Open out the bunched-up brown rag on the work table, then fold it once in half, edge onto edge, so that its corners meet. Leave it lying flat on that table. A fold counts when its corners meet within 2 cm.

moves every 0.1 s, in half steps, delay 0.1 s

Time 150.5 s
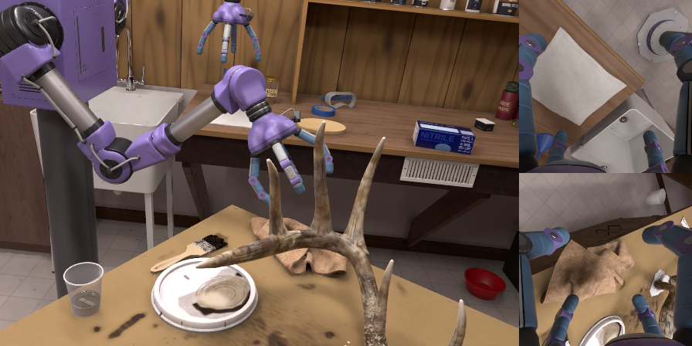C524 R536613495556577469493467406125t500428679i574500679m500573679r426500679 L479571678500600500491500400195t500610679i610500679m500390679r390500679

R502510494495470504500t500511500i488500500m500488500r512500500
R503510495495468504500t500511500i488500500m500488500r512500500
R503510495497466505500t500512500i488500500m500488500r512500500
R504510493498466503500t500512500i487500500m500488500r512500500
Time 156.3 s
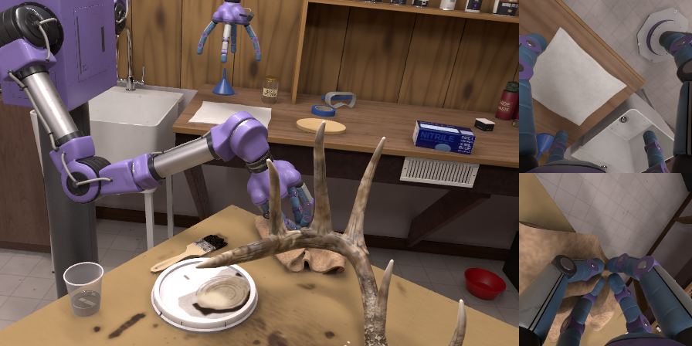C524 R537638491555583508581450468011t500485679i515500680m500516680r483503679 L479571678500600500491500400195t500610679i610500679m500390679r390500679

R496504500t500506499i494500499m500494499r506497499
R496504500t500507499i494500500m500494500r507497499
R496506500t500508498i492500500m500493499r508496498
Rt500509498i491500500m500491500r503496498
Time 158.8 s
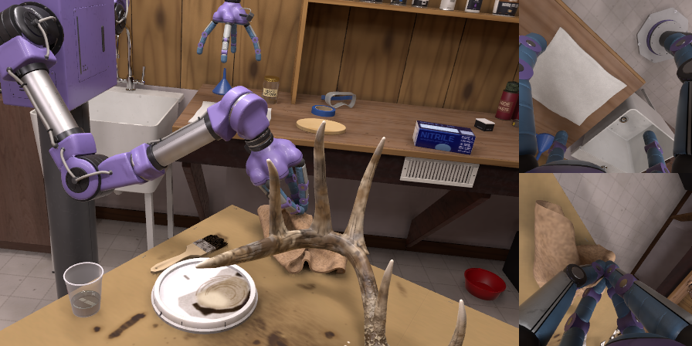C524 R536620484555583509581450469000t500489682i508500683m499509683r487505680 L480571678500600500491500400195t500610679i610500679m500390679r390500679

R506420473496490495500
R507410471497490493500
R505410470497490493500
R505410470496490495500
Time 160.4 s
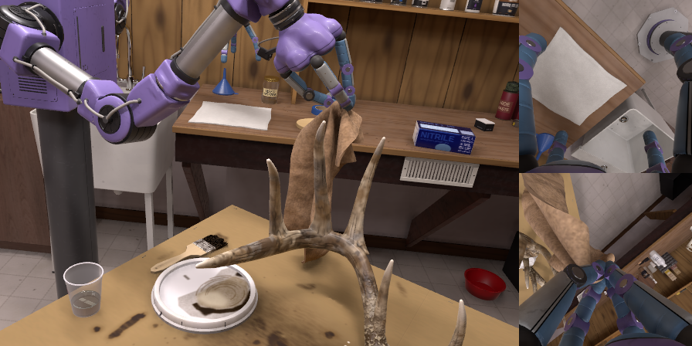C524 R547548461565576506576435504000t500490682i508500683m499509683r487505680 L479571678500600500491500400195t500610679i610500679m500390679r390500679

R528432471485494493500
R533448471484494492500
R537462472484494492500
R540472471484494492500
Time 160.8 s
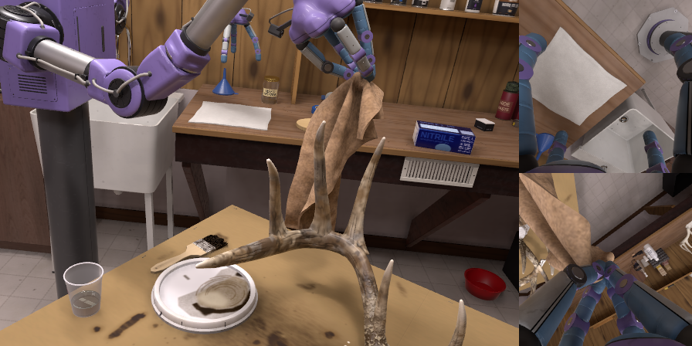C524 R554535454568574502573433515000t500490682i508500683m499510683r487505680 L479571678500600500491500400195t500610679i610500679m500390679r390500679

R539478473484494492500
R537484476485496493500
R532486480488496492500
R519492489
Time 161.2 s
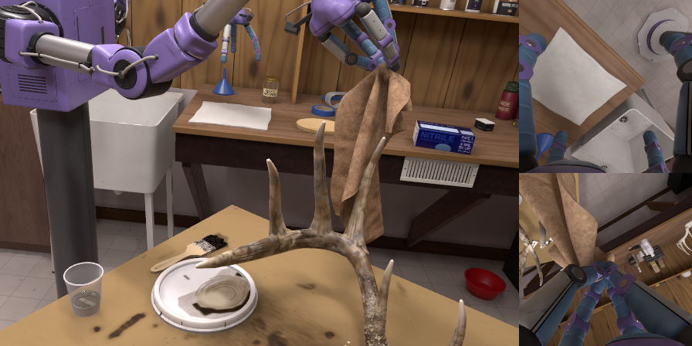C524 R562530449570571498569432525000t500490682i508500683m499510683r487505680 L479571678500600500491500400195t500610679i610500679m500390679r390500679

R506498494
hold
hold
R500500500498500499500
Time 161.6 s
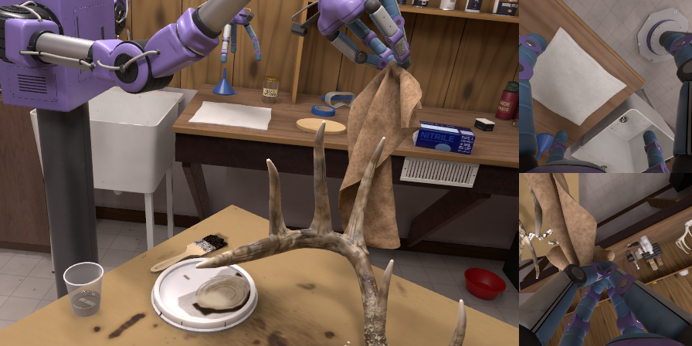C524 R563530448572570497568431526000t500490682i508500683m499510683r487505680 L480571678500600500491500400195t500610679i610500679m500390679r390500679

R500500500
hold
hold
hold
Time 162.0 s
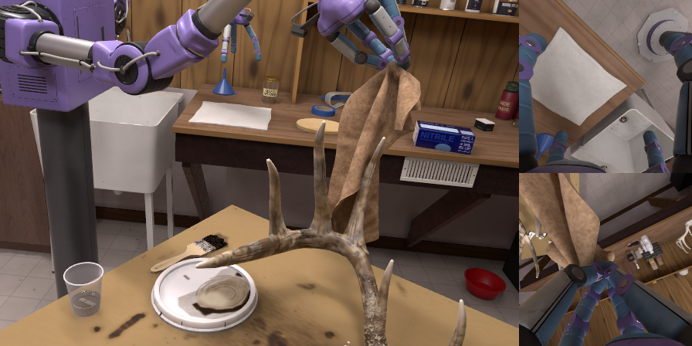C524 R563530448572569497567431527000t500490682i508500683m499510683r487505680 L480571678500600500491500400195t500610679i610500679m500390679r390500679

hold
hold
hold
hold
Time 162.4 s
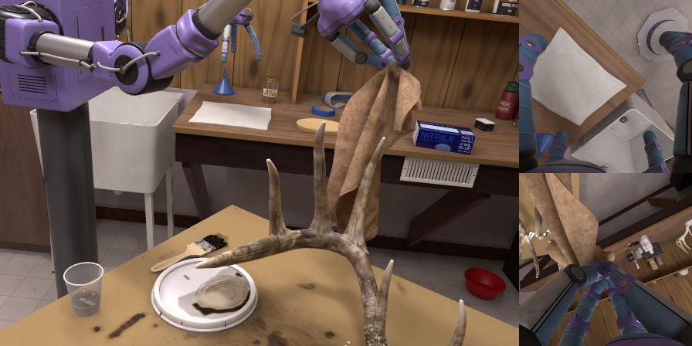C524 R563530448572569497567431527000t500490682i508500683m499510683r487505680 L479571678500600500491500400195t500610679i610500679m500390679r390500679

hold
hold
hold
hold
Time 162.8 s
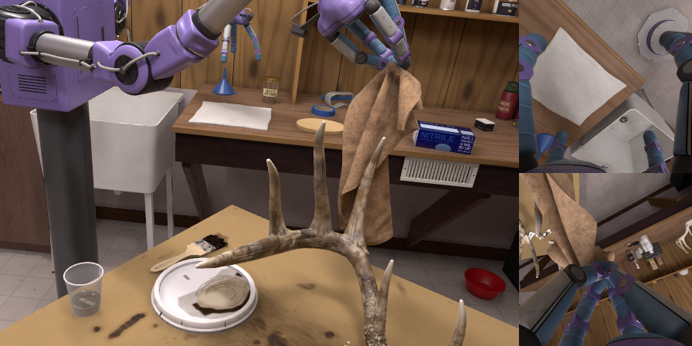C524 R563530448572569497567431527000t500490682i508500683m499510683r487505680 L479571678500600500491500400195t500610679i610500679m500390679r390500679

hold
hold
hold
hold
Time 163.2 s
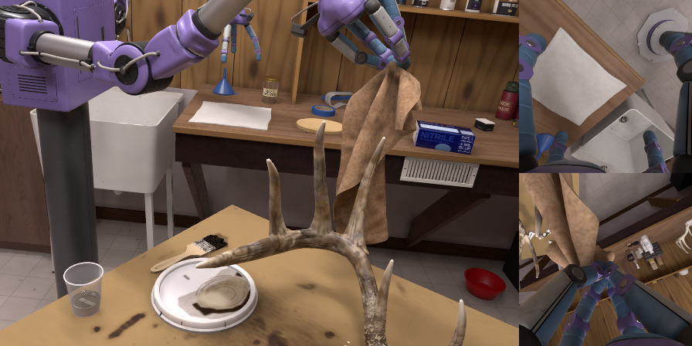C524 R563530448572569497567431527000t500490682i508500683m499510683r487505680 L479571678500600500491500400195t500610679i610500679m500390679r390500679

hold
hold
hold
hold
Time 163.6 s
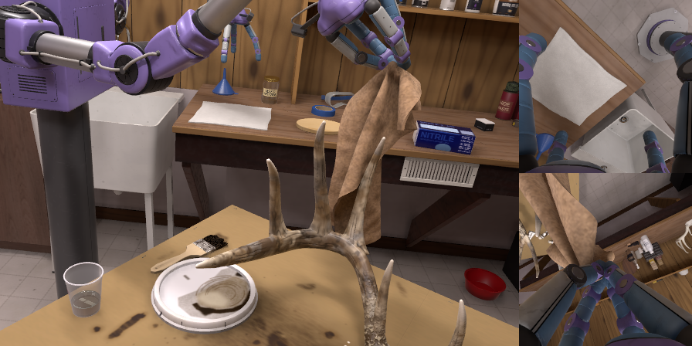C524 R563530448572569497567431527000t500490682i508500683m499510683r487505680 L479571678500600500491500400195t500610679i610500679m500390679r390500679

hold
hold
hold
hold
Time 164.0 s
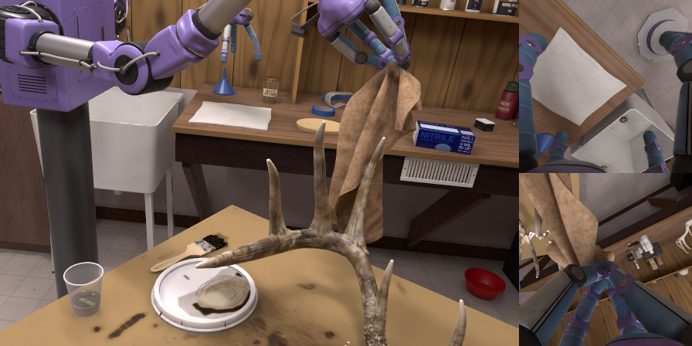C524 R563530448572569497567431527000t500490682i508500683m499510683r487505680 L479571678500600500491500400195t500610679i610500679m500390679r390500679

hold
hold
hold
hold
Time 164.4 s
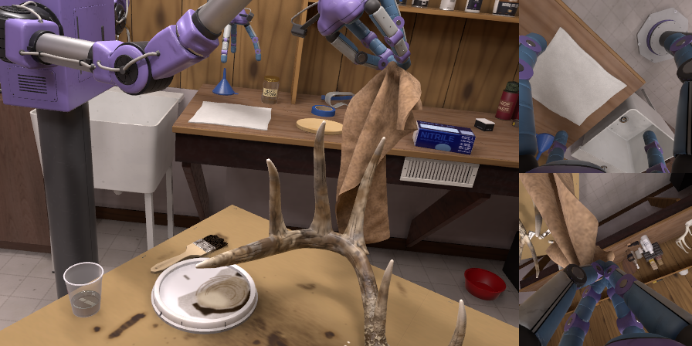C524 R563530448572569497567431527000t500490682i508500683m499510683r487505680 L479571678500600500491500400195t500610679i610500679m500390679r390500679

hold
hold
hold
hold
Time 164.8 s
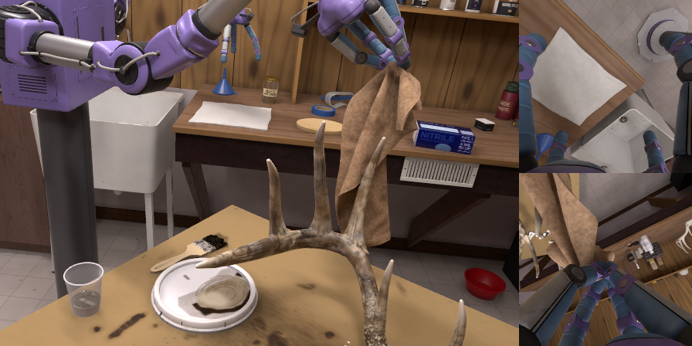C524 R563530448572569497567431527000t500490682i508500683m499510683r487505680 L479571678500600500491500400195t500610679i610500679m500390679r390500679

hold
hold
hold
hold
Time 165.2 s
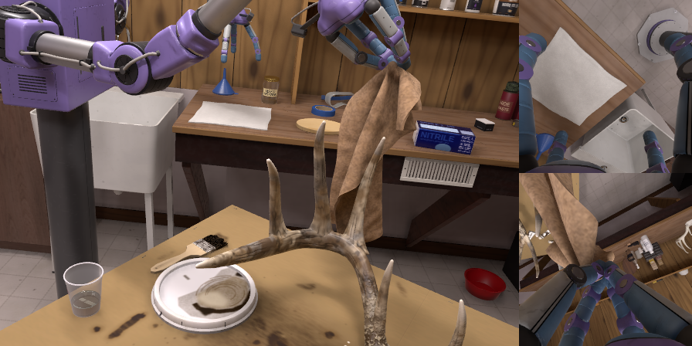C524 R563530448572569497567431527000t500490682i507500683m499510683r487505680 L479571678500600500491500400195t500610679i610500679m500390679r390500679

hold
hold
hold
hold
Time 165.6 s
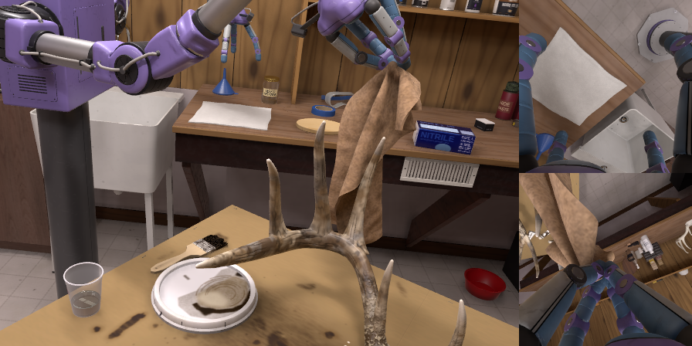C524 R563530448572569497567431527000t500490682i507500683m499510683r487505680 L479571678500600500491500400195t500610679i610500679m500390679r390500679

hold
hold
hold
hold
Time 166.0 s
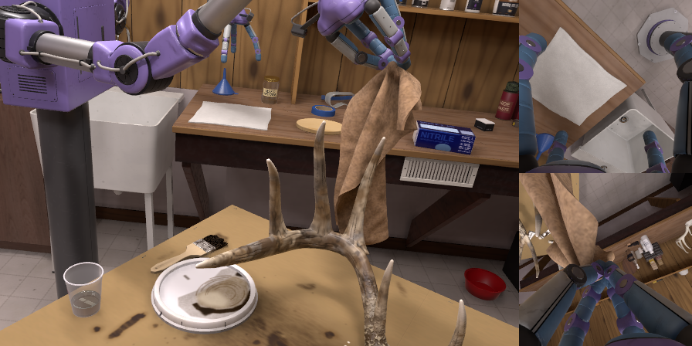C524 R563530448572569497567431527000t500490682i507500683m499510683r487505680 L479571678500600500491500400195t500610679i610500679m500390679r390500679

hold
hold
hold
hold
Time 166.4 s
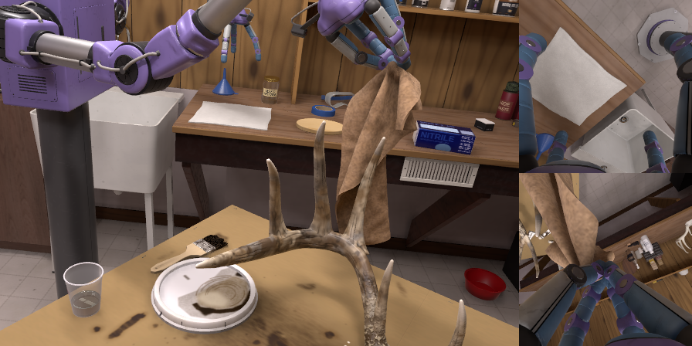C524 R563530448572569497567431527000t500490682i507500683m499510683r487505680 L479571678500600500491500400195t500610679i610500679m500390679r390500679

hold
hold
hold
hold
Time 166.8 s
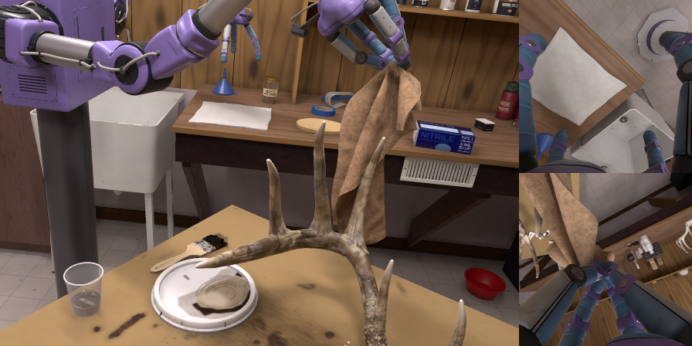C524 R563530448572569497567431527000t500490682i507500683m499510683r487505680 L479571678500600500491500400195t500610679i610500679m500390679r390500679

hold
hold
hold
hold
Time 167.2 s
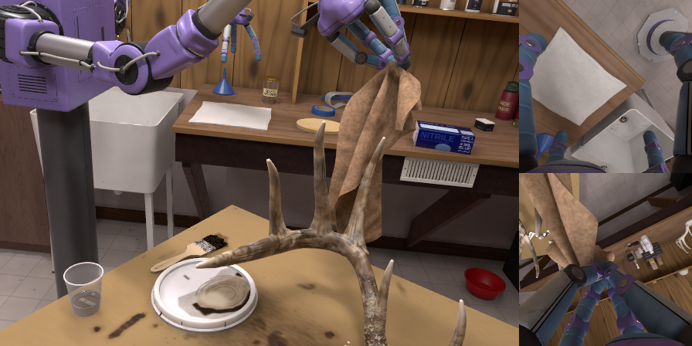C524 R563530448572569497567431527000t500490682i507500683m499510683r487505680 L479571678500600500491500400195t500610679i610500679m500390679r390500679

hold
hold
hold
hold
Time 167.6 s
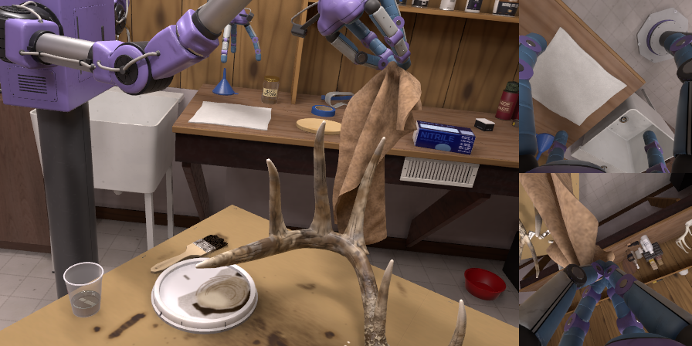C524 R563530448572569497567431527000t500490682i507500683m499510683r487505680 L479571678500600500491500400195t500610679i610500679m500390679r390500679

hold
hold
hold
hold
R498518503494494501500
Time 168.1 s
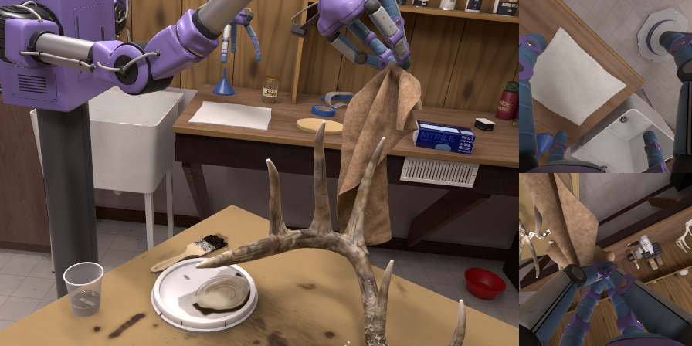C524 R563530448572569497567431527000t500490682i507500683m499510683r487505680 L479571678500600500491500400195t500610679i610500679m500390679r390500679

R494538506490490501500
R488554507487486501500
R483560508484484502500
R472564513485484505500
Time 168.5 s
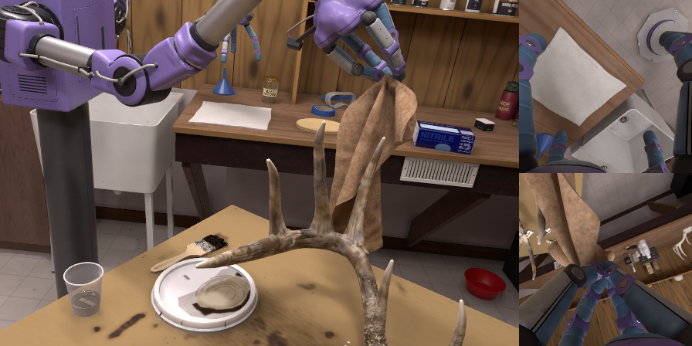C524 R562538449572569497565434537000t500490682i507500683m499510683r487505680 L480571678500600500491500400195t500610679i610500679m500390679r390500679

R461566516487486506500
R452566519488488507500
R446566520487490508500
R445566522487490508500
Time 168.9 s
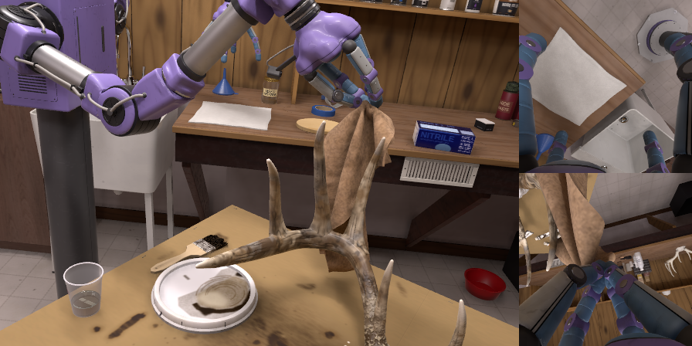C524 R553552453570572496563441550000t500490682i507500683m499510683r486505680 L479571678500600500491500400195t500610679i610500679m500390679r390500679

R443566522487490508500
R442568524487492508500
R442566524487492508500
R443566525486490510500
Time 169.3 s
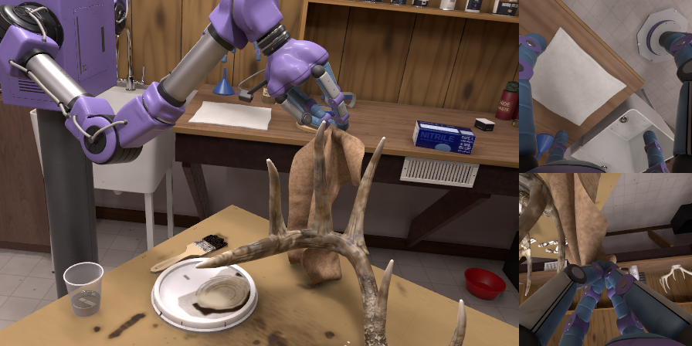C524 R540566458567574493563449559000t500490682i507500683m498510683r486504681 L479571678500600500491500400195t500610679i610500679m500390679r390500679

R442566524486488510500
R442566524487486513500
R443564525487486513500
R443564525487486513500
